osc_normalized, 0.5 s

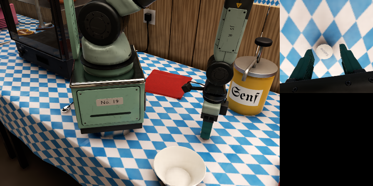R 306 -136 38, 0 0 -100, 50 87 0, 56. Camera -2 -694 573, 12 82 -55, 99 -14 0

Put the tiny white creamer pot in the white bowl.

[0.002, -0.002, -0.106, 0.000, 0.000, 0.000, -0.11]
